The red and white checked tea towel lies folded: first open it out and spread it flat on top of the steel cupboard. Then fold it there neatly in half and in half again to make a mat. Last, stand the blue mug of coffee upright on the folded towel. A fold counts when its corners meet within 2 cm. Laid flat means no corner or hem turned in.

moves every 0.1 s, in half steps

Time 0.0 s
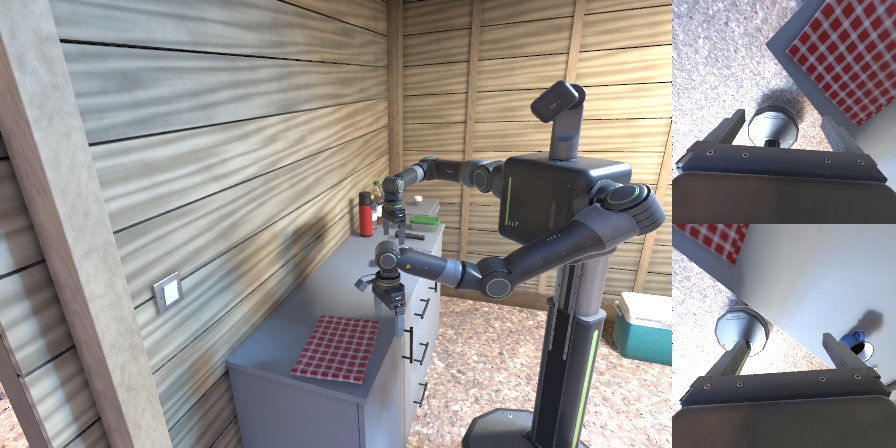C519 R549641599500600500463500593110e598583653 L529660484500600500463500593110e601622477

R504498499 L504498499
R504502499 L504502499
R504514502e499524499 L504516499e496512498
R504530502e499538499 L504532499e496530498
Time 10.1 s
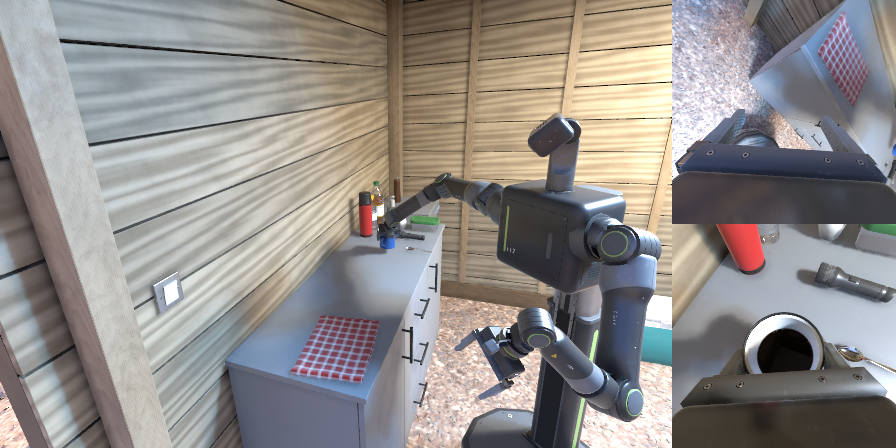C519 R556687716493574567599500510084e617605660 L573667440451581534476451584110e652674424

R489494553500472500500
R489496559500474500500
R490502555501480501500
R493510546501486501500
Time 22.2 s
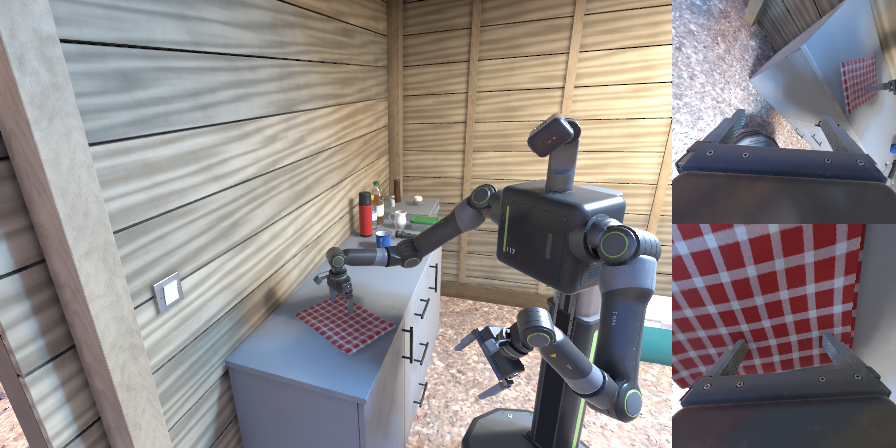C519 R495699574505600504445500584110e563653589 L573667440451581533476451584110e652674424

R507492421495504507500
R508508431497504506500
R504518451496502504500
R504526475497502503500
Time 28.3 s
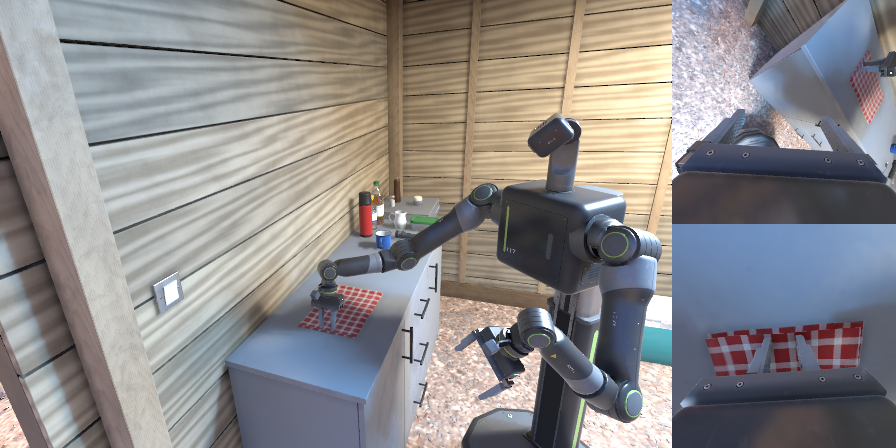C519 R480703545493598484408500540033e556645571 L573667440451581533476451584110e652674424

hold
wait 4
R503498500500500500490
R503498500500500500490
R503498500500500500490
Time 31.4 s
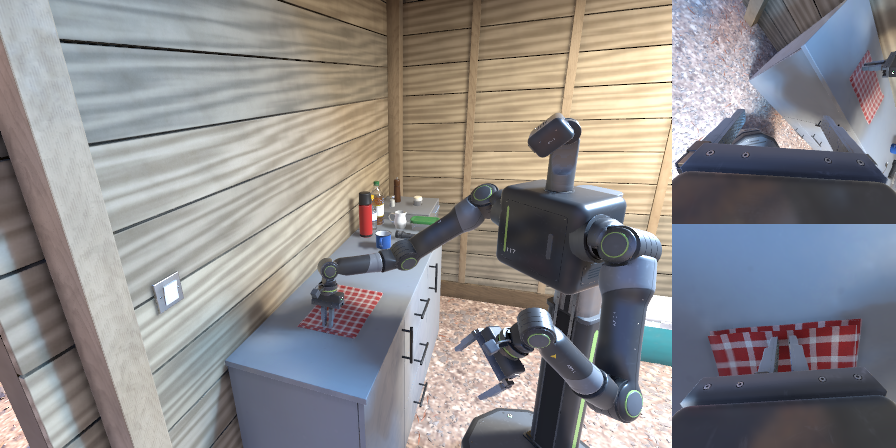C519 R481702546493598484408500540015e556646572 L573667440451581533476451584110e652674424

R503502500
R504506499
R504508499
R504506502
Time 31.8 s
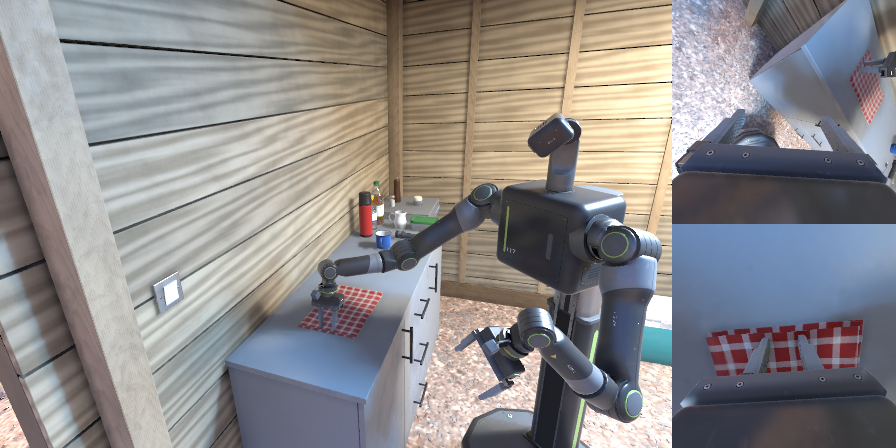C519 R481703546493598484408500540040e556646572 L573667440451581533476451584110e652674424

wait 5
R504500502
hold
hold
R504500502500500500490
R504500502500500500490
R504500502500500500490
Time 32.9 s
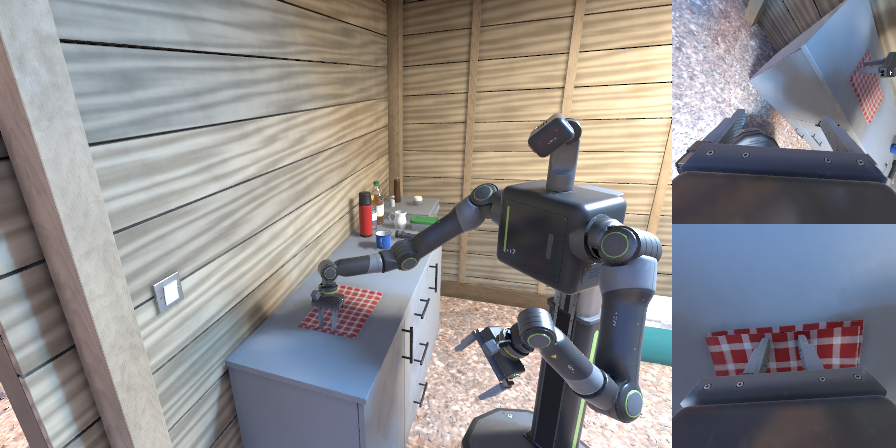C519 R481703546493598484408500539040e556646572 L573667440451581534476451584110e652674424

hold
R503500500500500500490
R503500500500500500490
R506500500500500500490
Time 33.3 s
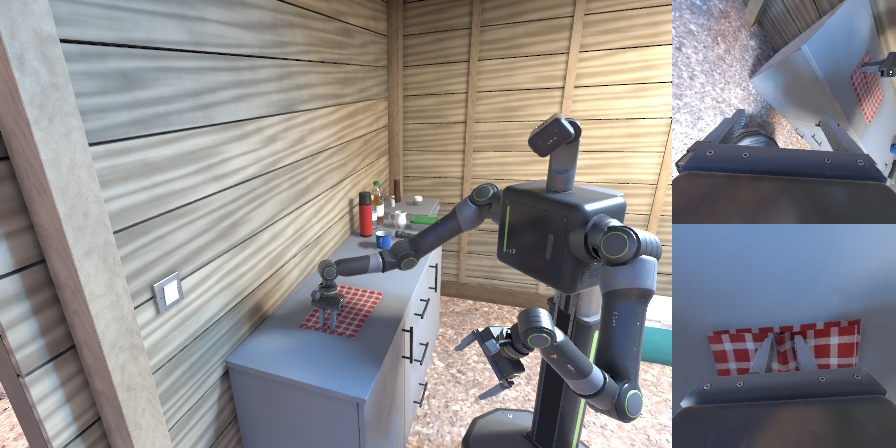C519 R481703546493598484408500539030e556645572 L573667440451581534476451584110e652674424

R506500500500500500490
R503500500
R503500500500500500490
R503500500500500500490
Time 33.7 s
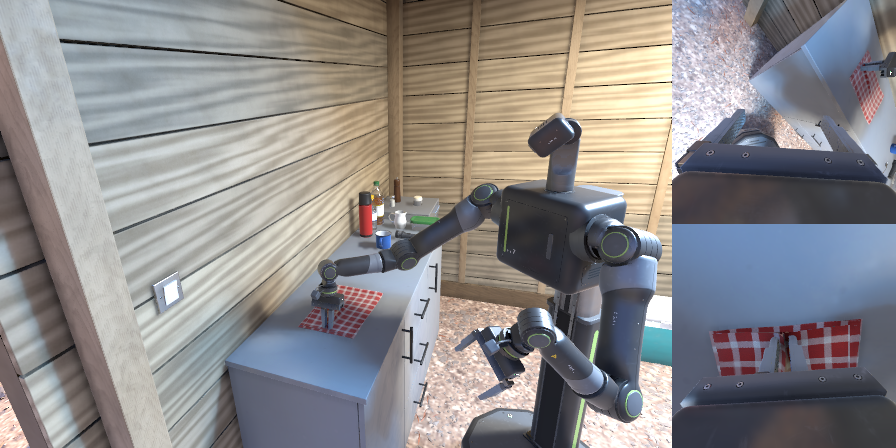C519 R481703546493598484408500539014e556646572 L573667440451581534476451584110e652674424

R503500500500500500495
R504500499500500500495
hold
hold
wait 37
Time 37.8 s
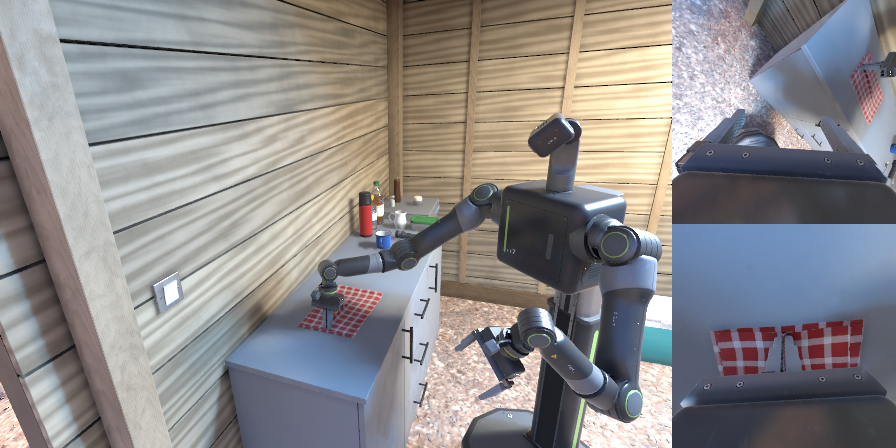C519 R481703546493598484408500539003e556645572 L573667440451581533476451584110e652674424

R505480506501500504500
R509460513502500509500
R514452525502500509500
R517456531501500507500
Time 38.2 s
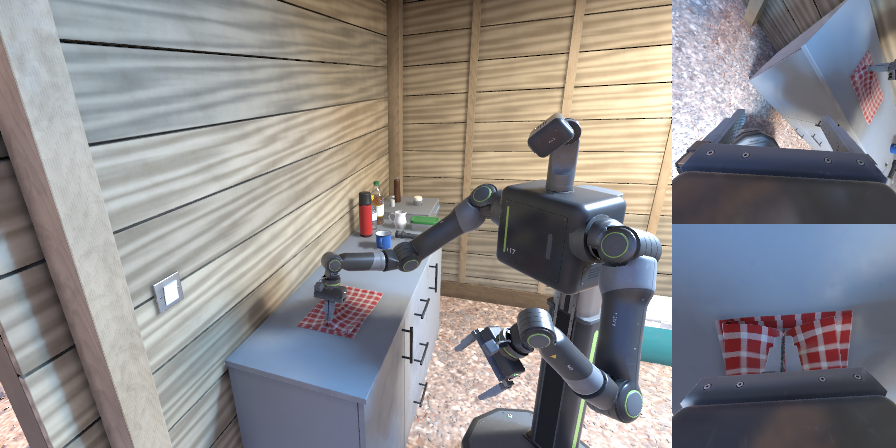C519 R482695549488598486408494539003e559650577 L573667440451581534476451584110e652674424

R513474520
R505490506
R501498499
hold
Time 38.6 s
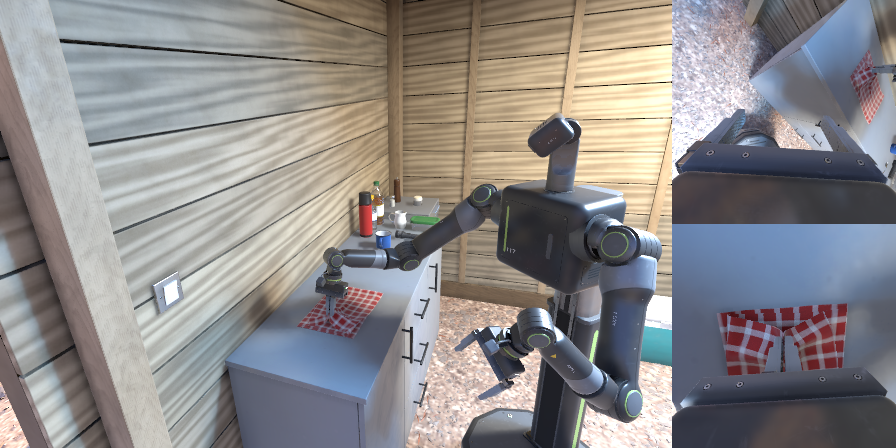C519 R483693551487598485408494539003e560651580 L573667440451581533476451584110e652674424

hold
hold
R508476512497500500500
R514456525496500498500
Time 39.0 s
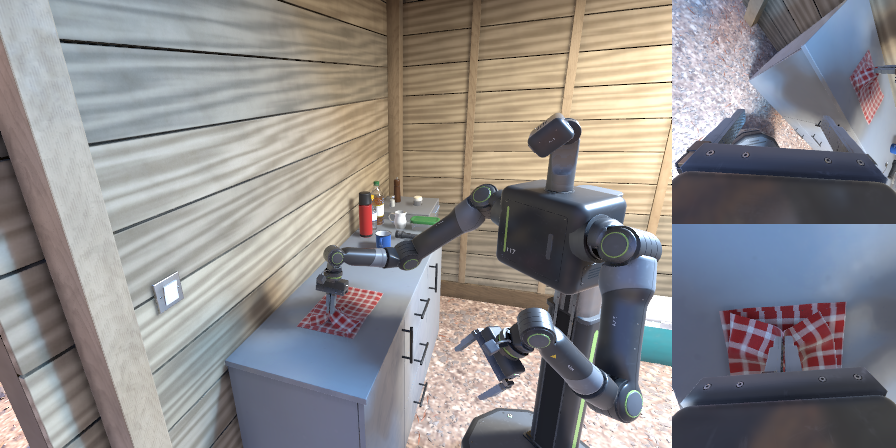C519 R484690553487598484408494539003e560651581 L573667440451581534476451584110e652674424

R520444544492500497500
R528442558488500495500
R533438570
R534432574496500498500
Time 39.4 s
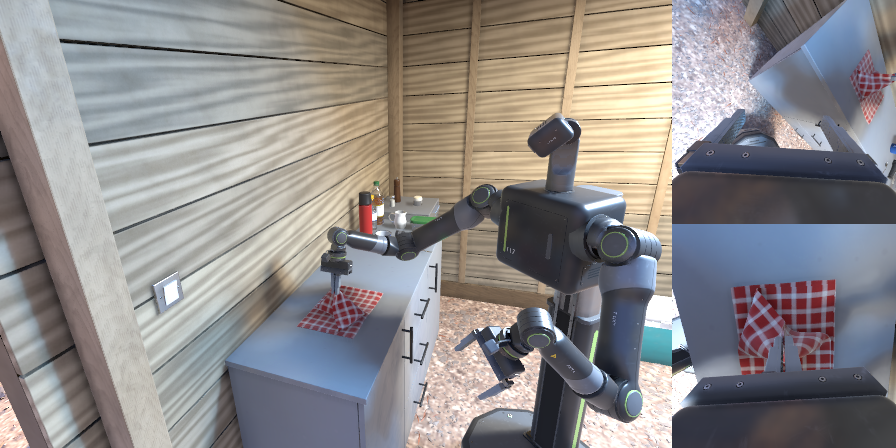C519 R490677566489597479408499540003e562648596 L573667440451581534476451584110e652674424

R536430575
R537430577499500499500
R538432578
R538434578
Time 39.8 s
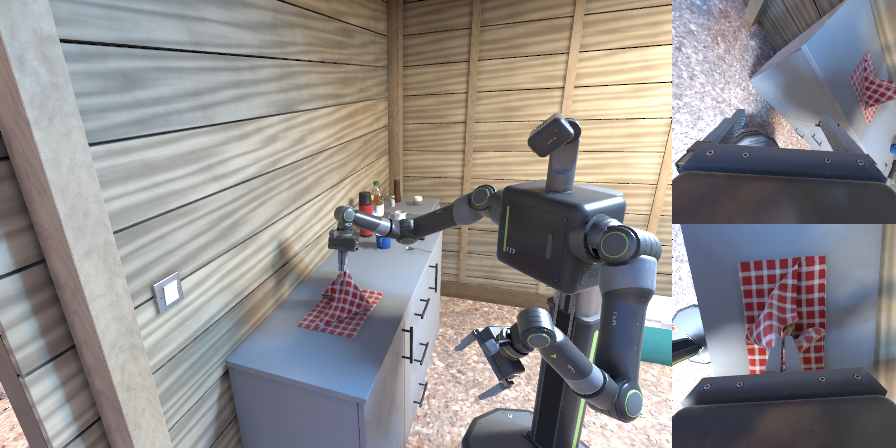C519 R498662584490597478408499540003e566640616 L573667440451581534476451584110e652674424

R538438581
R540444583
R542452586
R544460590
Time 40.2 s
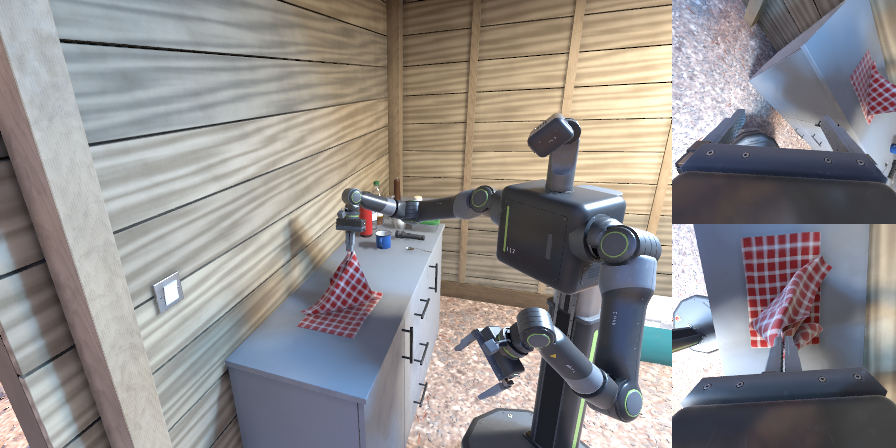C519 R506651603490597478408500540003e575625635 L573667440451581534476451584110e652674424

R545470594
R546480596
R548494594
R548508594
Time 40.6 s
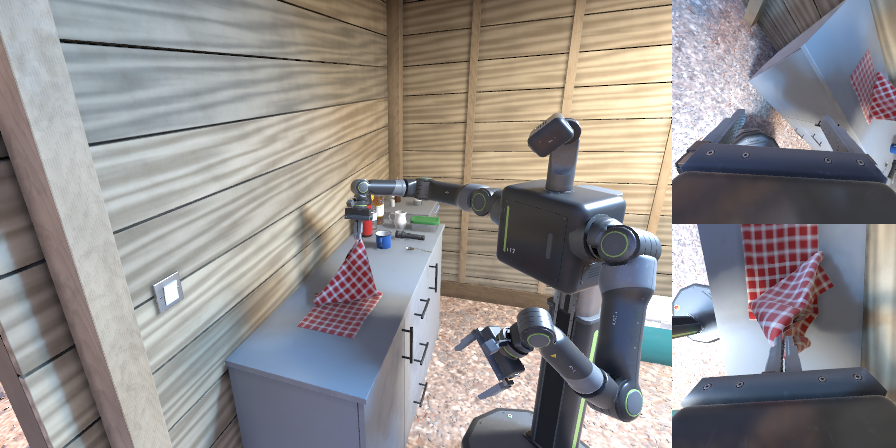C519 R516649624490597478408500540003e591605650 L573667440451581534476451584110e652674424

R545522589
R543530583
R540542580
R541552579
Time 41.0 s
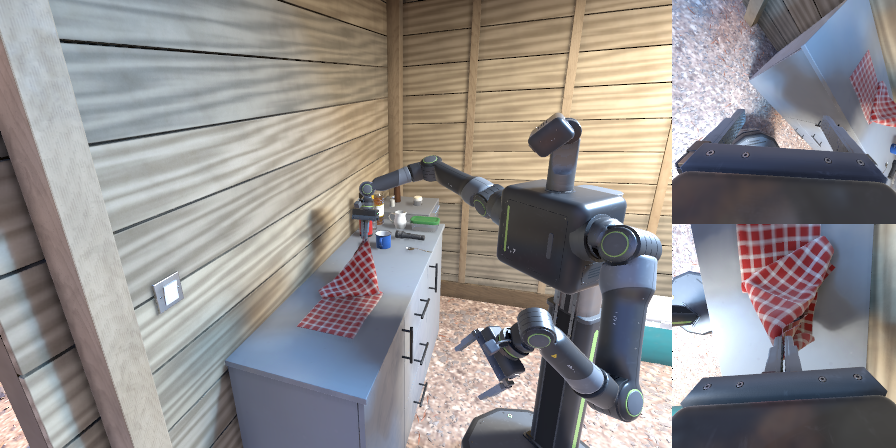C519 R522656641490597478408500539003e599583653 L573667440451581533476451584110e652674424

R543560577503500500500
R540564574508500503500
R539570570512502505500
R539572567518502505500
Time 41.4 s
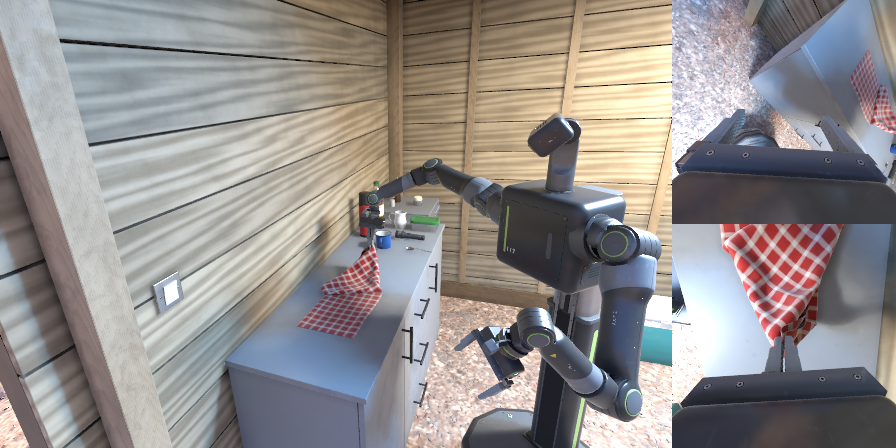C519 R531673660487598484408495540003e603587655 L573667440451581533476451584110e652674424

R536572567519502507500
R536570567514502506500
R535570565508500506500
R531568564503500506500
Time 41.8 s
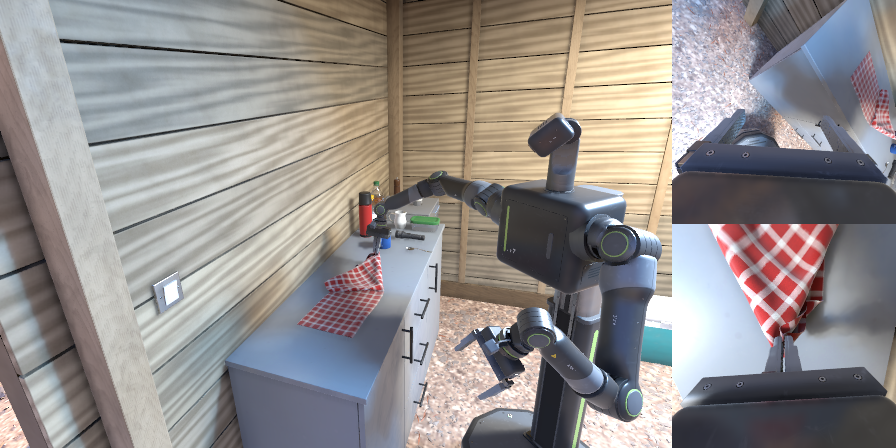C519 R538690675483598492409487540003e610602658 L573667440451581533476451584110e652674424

R527560554500500508500
R523550541498500510500
R518538532498502510500
R514530525
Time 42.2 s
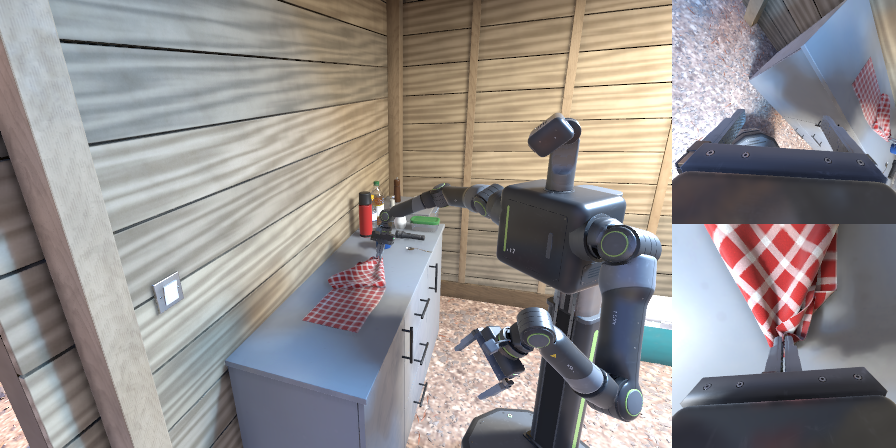C519 R542701684476597490410482541003e614615657 L573667440451581533476451584110e652674424

R511518515500500503500
hold
hold
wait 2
R503498500500500500540
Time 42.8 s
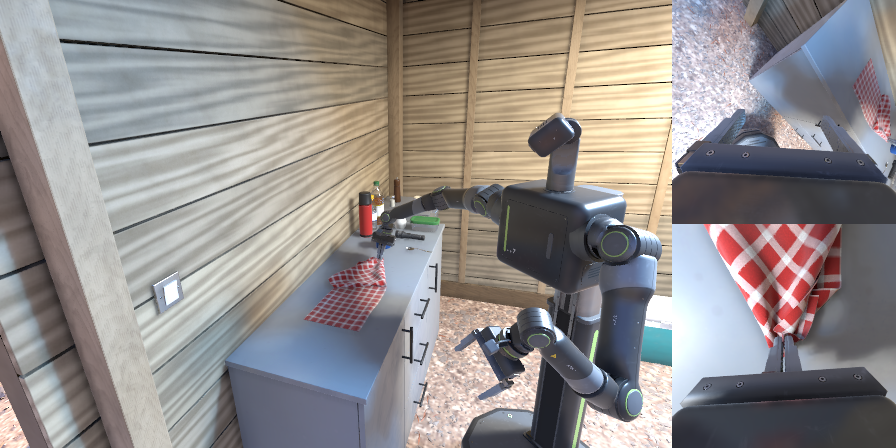C519 R543702685476597490410482540003e614618657 L573667440451581533476451584110e652674424

R503498500500500500540
R503498497500500500540
R503498497500500500540
R503498500500500500540
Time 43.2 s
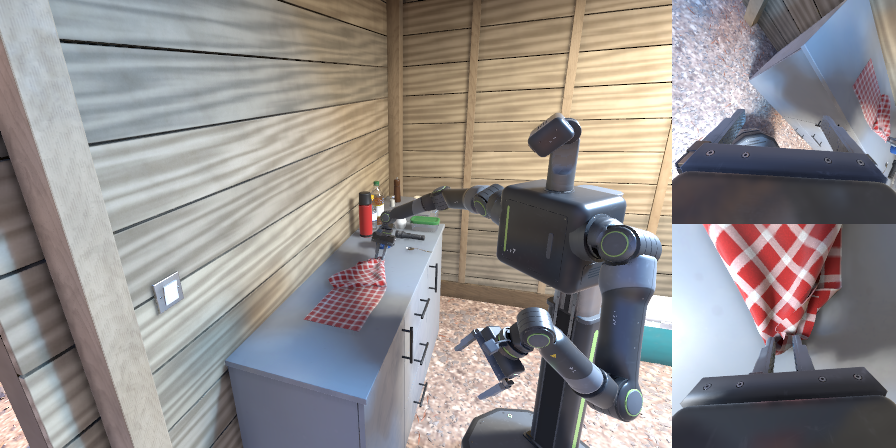C519 R543702685476597490410482540031e614618657 L573667440451581533476451584110e652674424

R503498500500500500540
R503498497501500501540
R503496497501500501537
hold
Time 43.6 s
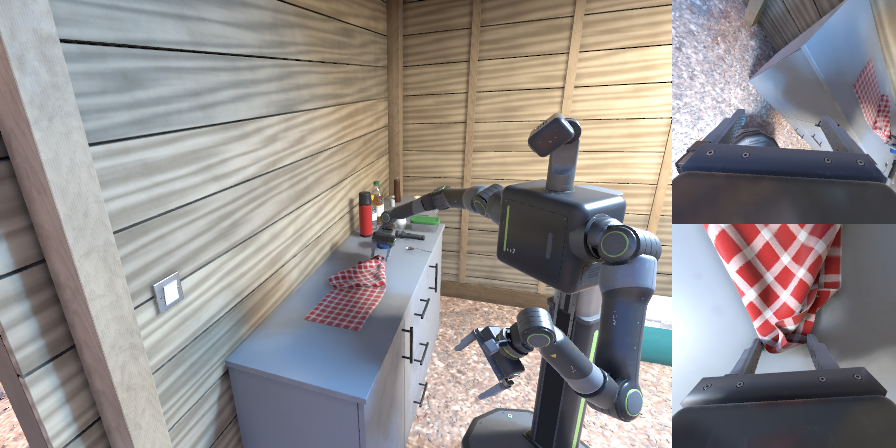C519 R543702686476597491410481540072e614618657 L573667440451581533476451584110e652674424

hold
hold
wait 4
R509474510
R513442523
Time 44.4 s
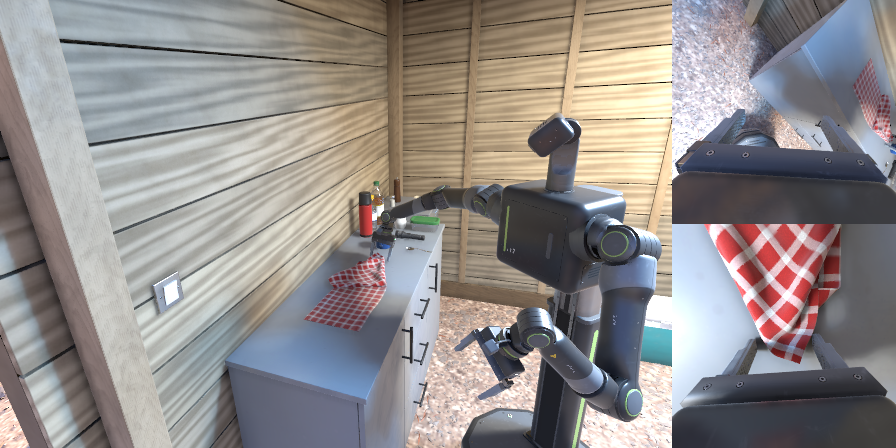C519 R543700687476597490410482541080e614616657 L573667440451581533476451584110e652674424

R490426501499508499500
R458426462497520497500
R430440434494532497500
R416460419490540495500
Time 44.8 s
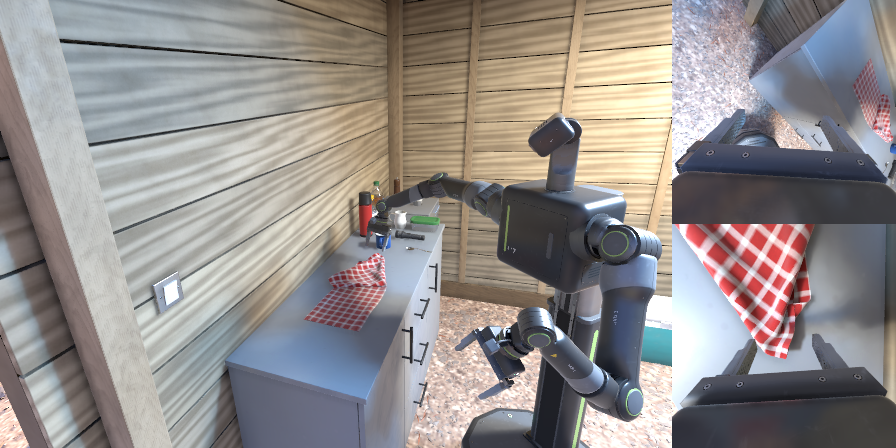C519 R535686681476597492417484553080e610604658 L573667440451581533476451584110e652674424

R412476415490546495500
R414484413490550495500
R414490411490552495500
R413498409490552495500
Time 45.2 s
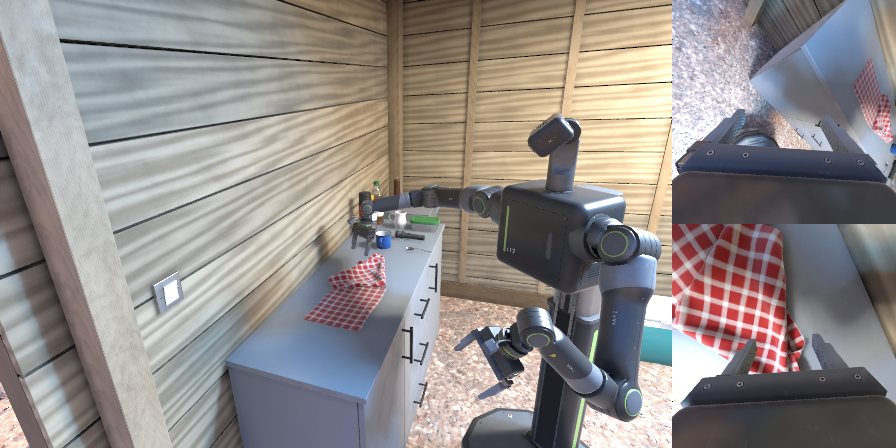C519 R515682662478597493442493581080e599617652 L573667440451581533476451584110e652674424

R415506409492548497500
R418512409493544498500
R428514420496536498500
R440514433496526498500
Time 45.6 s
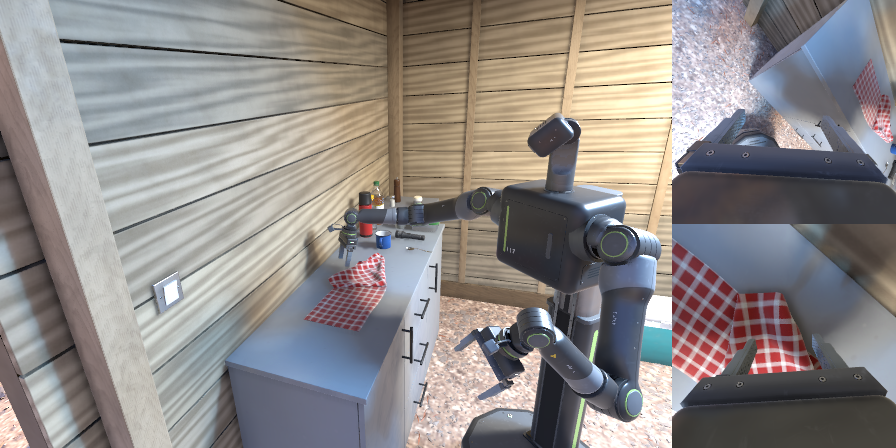C519 R496685642479598495472499596080e581632637 L573667440451581533476451584110e652674424

R455512447497516500500
R465508459500508500500
R480504475
hold
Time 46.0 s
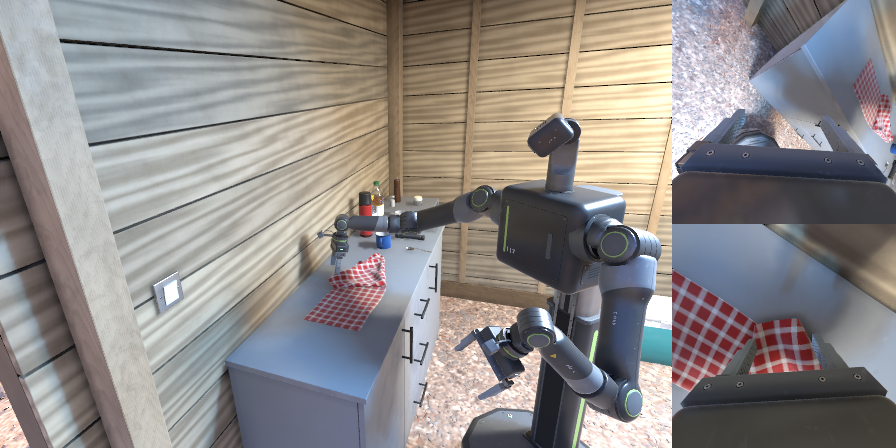C519 R487687633479598496479500598080e572635626 L573667440451581533476451584110e652674424

hold
R506496500
hold
R501498499500500500465
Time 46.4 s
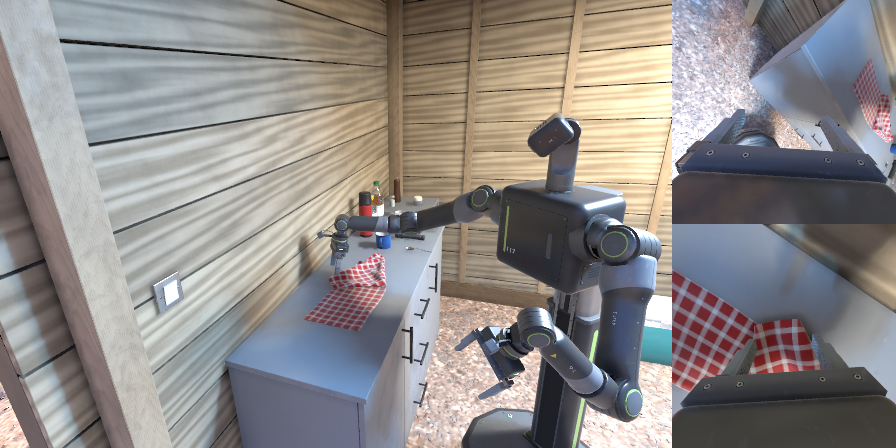C519 R487687633479598496479500598080e572635626 L573667440451581533476451584110e652674424

R497516500498496504500
R493538498498492510500
R494548500497490511500
R496542501498490510500
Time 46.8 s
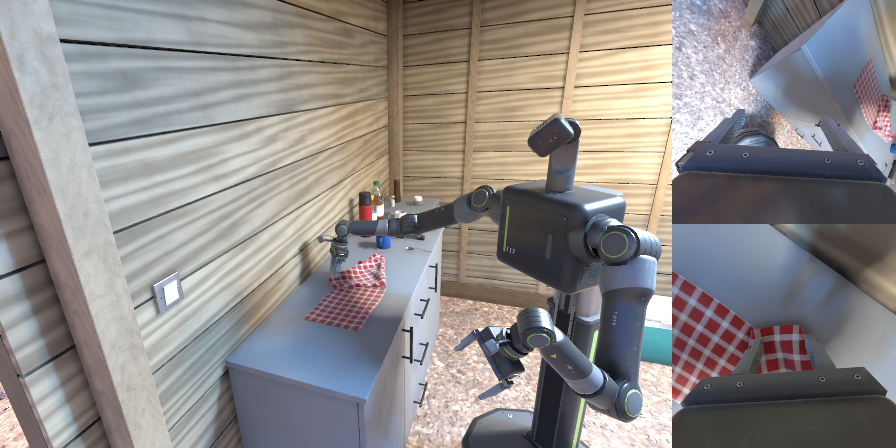C519 R486695633474596493474501597053e572638625 L573667440451581533476451584110e652674424

R497534500500494508500
R500528497
R501524499
R501518499
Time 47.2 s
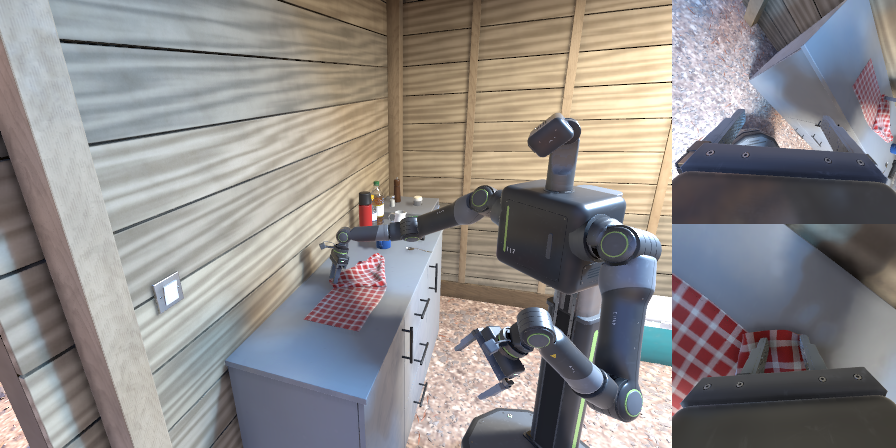C519 R485701633471595491471500596045e572640623 L573667440451581533476451584110e652674424

R503510497
hold
hold
hold
R504504499500500500490
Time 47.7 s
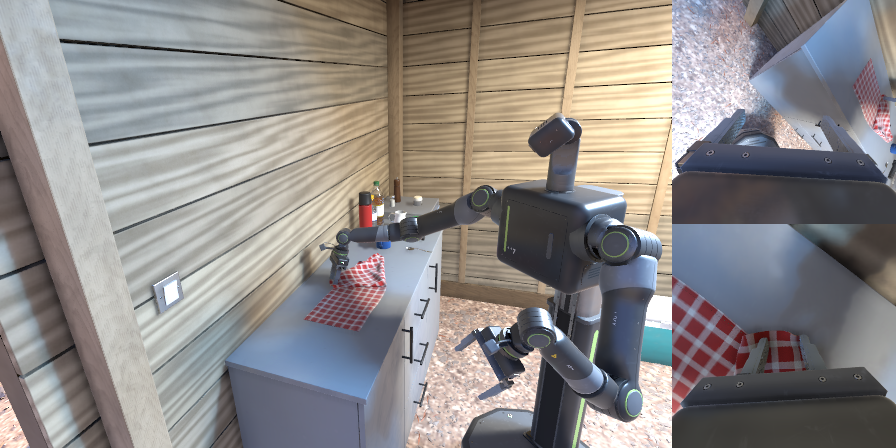C519 R485703633471595491472500596045e572640622 L573667440451581533476451584110e652674424

R504504499500500500490
R504504499500500500490
hold
R504504499501500499490
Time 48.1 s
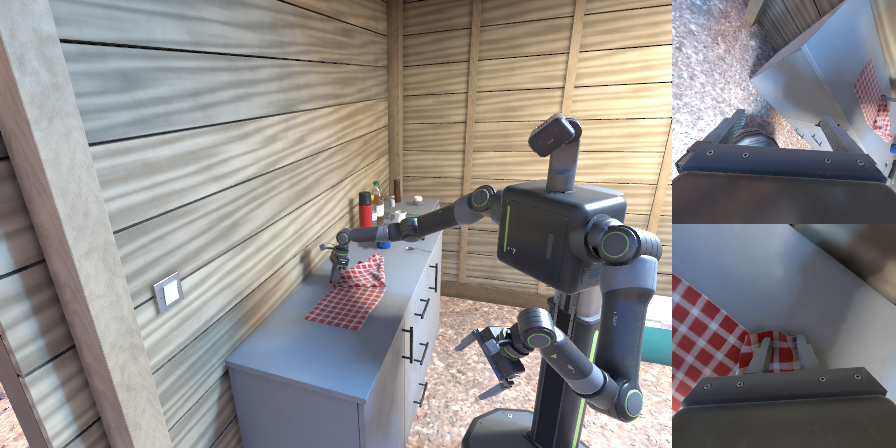C519 R485703633471595491471500596035e572640622 L573667440451581533476451584110e652674424

R504504499501500499490
R504504499500500500490
hold
hold
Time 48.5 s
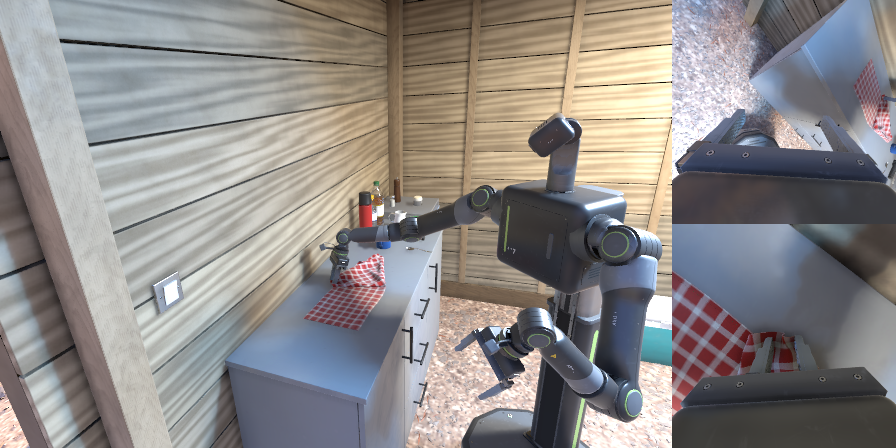C519 R485703633471595491471501596030e572640622 L573667440451581533476451584110e652674424

R503504500501500499490
R503504500501500499490
R504504499500500500492
R506502500500500500492
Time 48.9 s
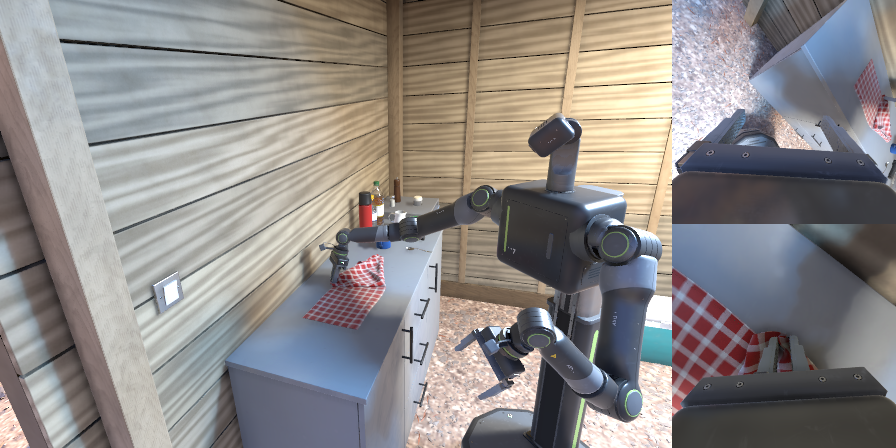C519 R484703633471595491471500596016e571640622 L573667440451581533476451584110e652674424

R506504500501500499492
R504504499
hold
hold
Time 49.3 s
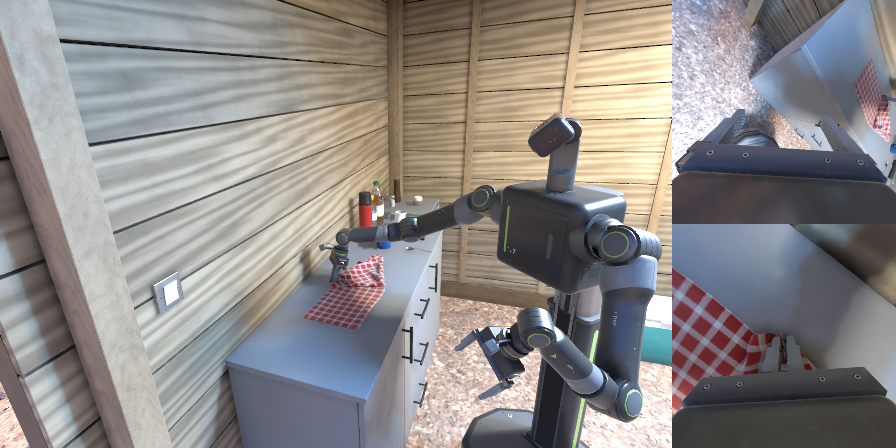C519 R484703633471595491471500596008e571640622 L573667440451581533476451584110e652674424

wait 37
R506500497
R509486498499500501500
R511470498
R520458495496500504495
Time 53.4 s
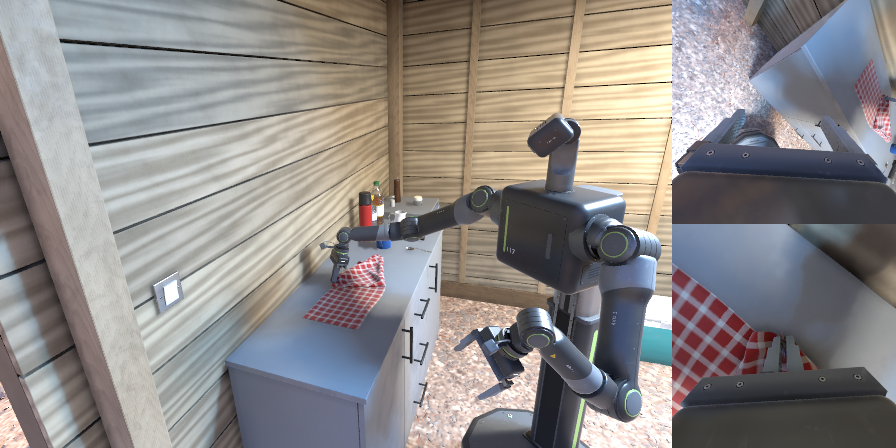C519 R485701633471595491471500596006e574640624 L573667440451581533476451584110e652674424

R530456494493500507500
R534458493
R530464492
R519480494
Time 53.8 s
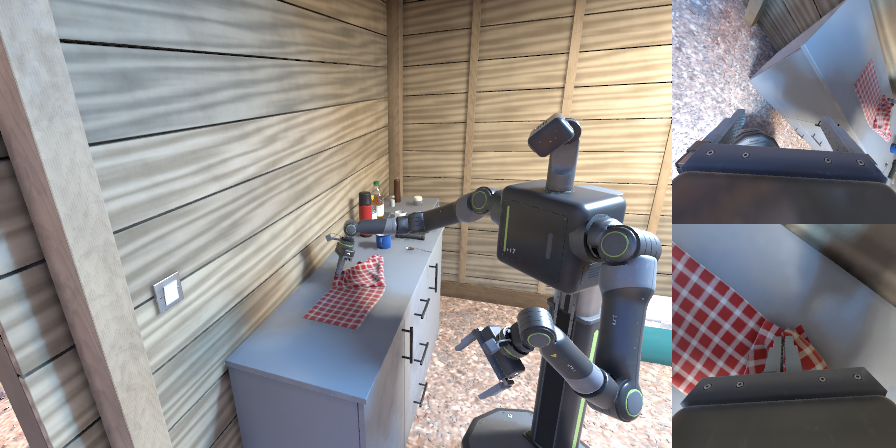C519 R492692632468594488471502596002e582638634 L573667440451581533476451584110e652674424

hold
R503498497
hold
hold
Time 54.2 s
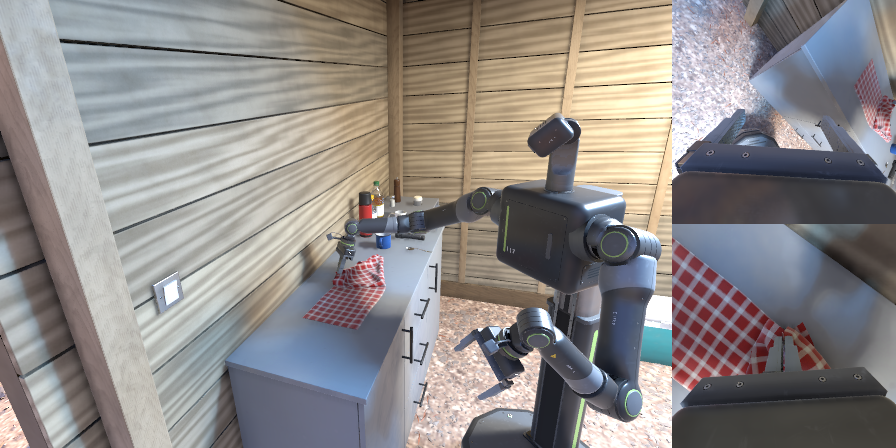C519 R492691632468594488471503596002e583638635 L573667440451581533476451584110e652674424

hold
hold
R514476498500500497500
R530454494500502492500
R550444490505506482500
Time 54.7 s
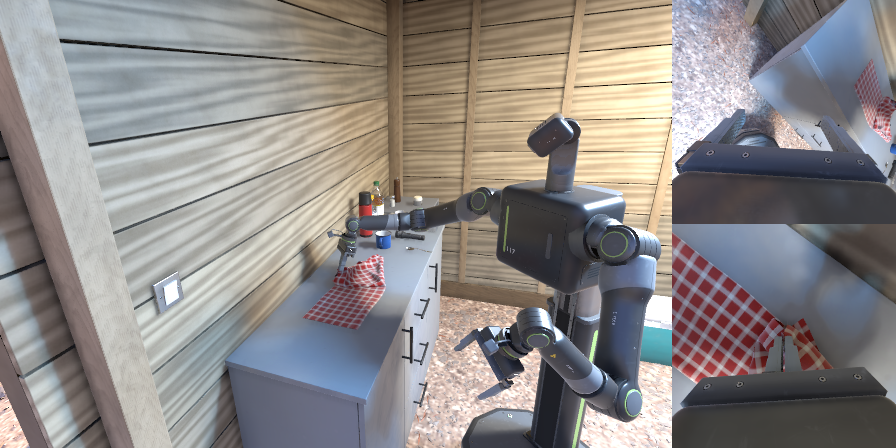C519 R495687631471595488472503596002e585635638 L573667440451581533476451584110e652674424

R567442485508508474500
R580436484510510469500
R586432482509514468500
R589434482509516471500
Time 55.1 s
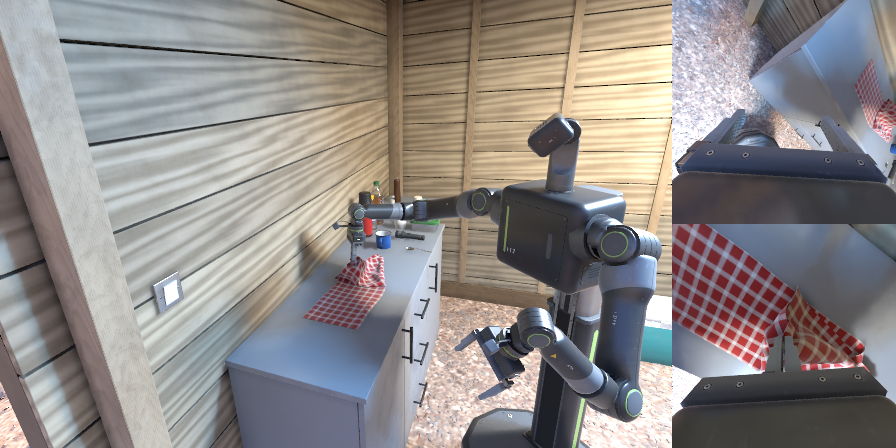C519 R511673628491600497480501598002e588626644 L573667440451581533476451584110e652674424

R592438482510518472500
R597444482508518474500
R601452481508518476500
R606464480511520476500
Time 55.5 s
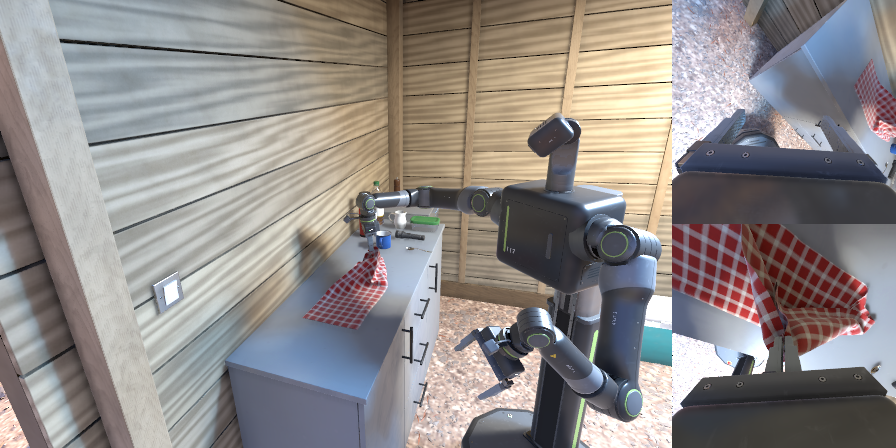C519 R531662624510599504493496600002e593612651 L573667440451581533476451584110e652674424

R607478479511522476500
R607498479509522481500
R606518480509522483500
R600538480509520489500
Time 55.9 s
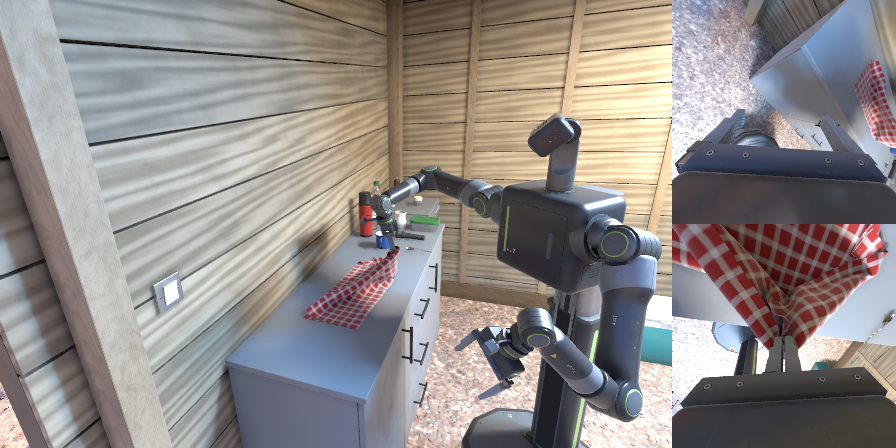C519 R551661620524597510506488599002e599592654 L573667440451581533476451584110e652674424

R593552481507520493500
R587562483504520499500
R581568486503518506500
R577572487501518513500
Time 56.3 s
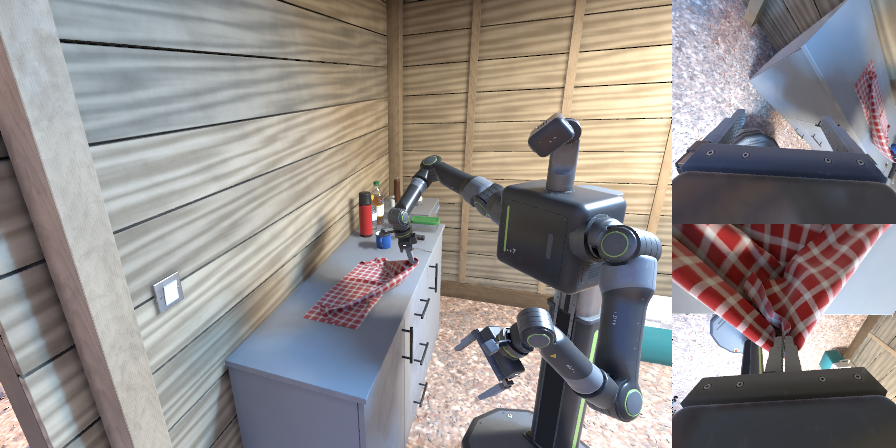C519 R573676615528595511522482596002e601584654 L573667440451581533476451584110e652674424

R573576485498516518500
R570574485493514522500
R567570488492512526500
R557558489492510526500
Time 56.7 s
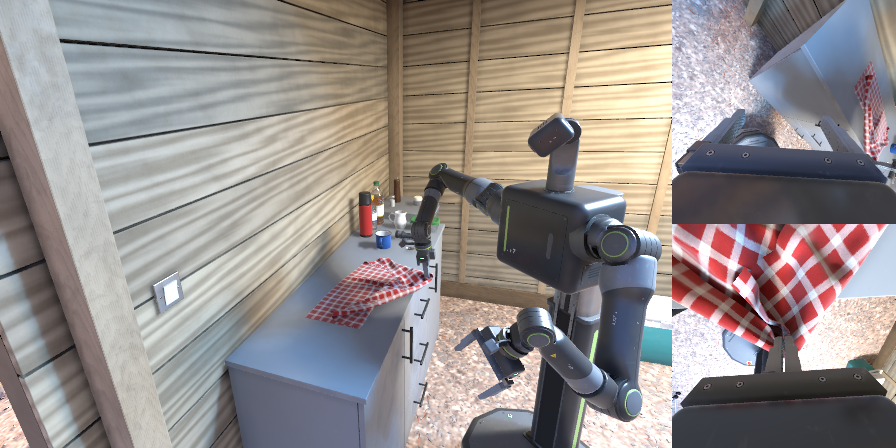C519 R588693612512599505535491593002e615596659 L573667440451581533476451584110e652674424

R544548490492508521500
R534538490494504514500
R527530494498502510500
R516518497
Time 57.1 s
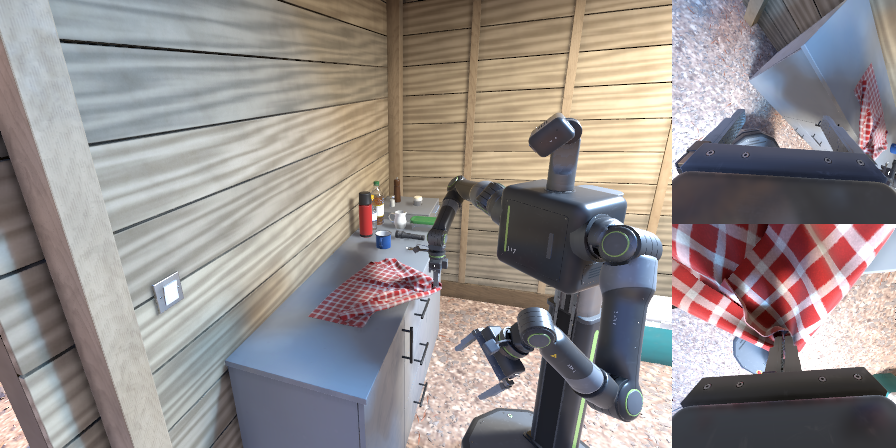C519 R596702611500600500539500592002e635611661 L573667440451581533476451584110e652674424

hold
hold
hold
hold
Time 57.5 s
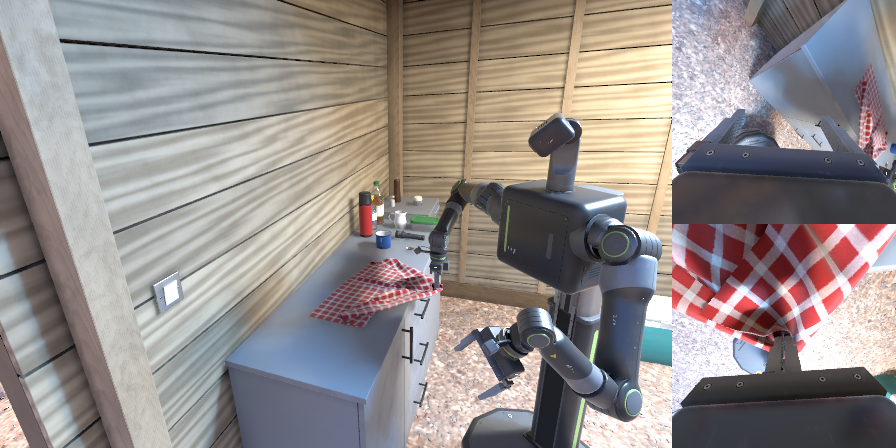C519 R597703610500600500539500592002e637613660 L573667440451581533476451584110e652674424

hold
hold
R503498500500500500540
R503498500500500500540
R503498500500500500540
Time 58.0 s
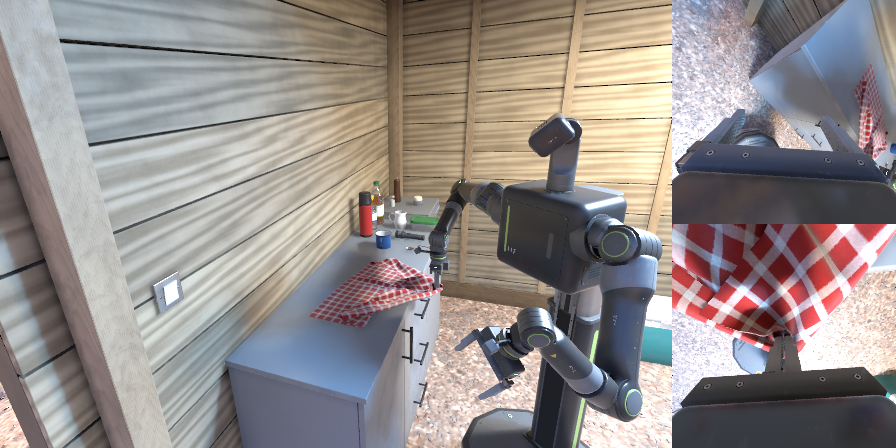C519 R597703611500600500539500592008e637613660 L573667440451581533476451584110e652674424

R501498499500500500540
R501498499500500500540
R501498499499500501540
R503498500499500501529
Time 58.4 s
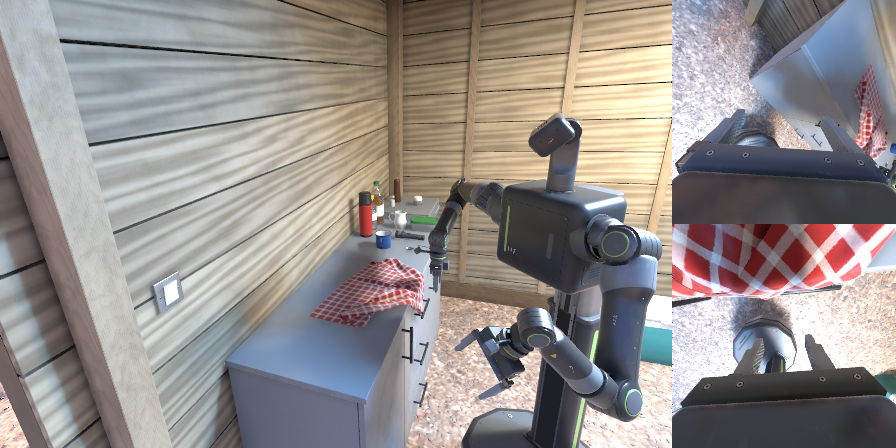C519 R597703610500600500539500592058e636612661 L573667440451581533476451584110e652674424

hold
hold
hold
hold
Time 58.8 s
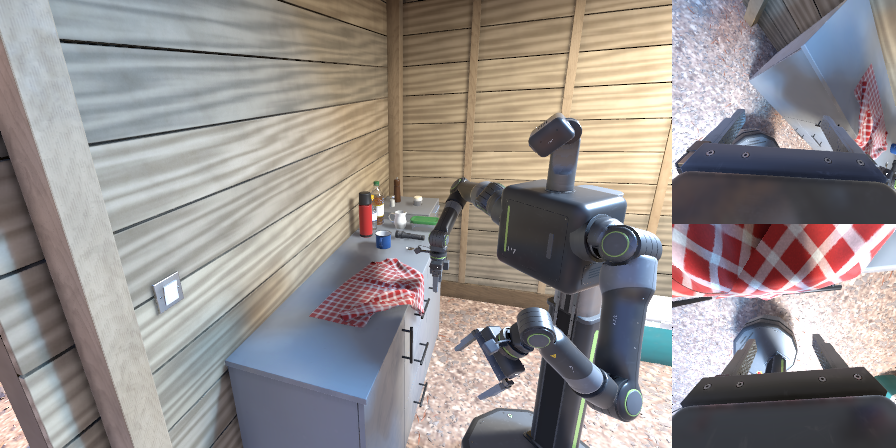C519 R597703611500600499539501592080e636612661 L573667440451581533476451584110e652674424

hold
hold
R510482496
R522454491501500501500
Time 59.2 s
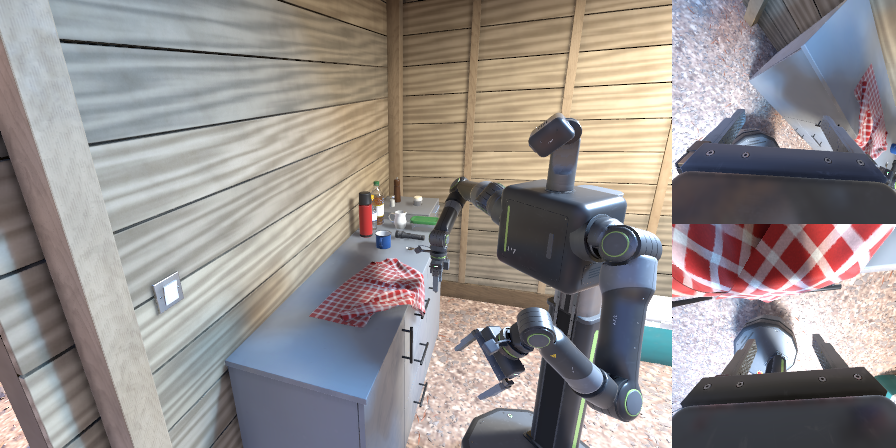C519 R597702610500600499539501592080e634609661 L573667440451581533476451584110e652674424

R520442487502500490500
R504446486502500469500
R476452489502500460500
R444458489503500470500
